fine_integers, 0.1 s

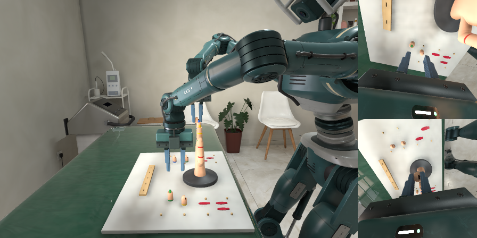R 449 -78 234, 0 1 -100, -100 -1 0, 16. L 528 143 133, 1 0 -100, -100 -3 -1, 35. Base. Camera 478 810 452, 5 -97 -24, -100 -4 -4
44947,-7810,23423,-22333,22010,127,1644,52822,14301,13341,-22515,21769,-153,3460,0,0,0

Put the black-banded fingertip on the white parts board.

45214,-10698,20623,-22344,22007,112,941,50556,13767,17842,-22524,21790,-52,3460,-17,-6,0
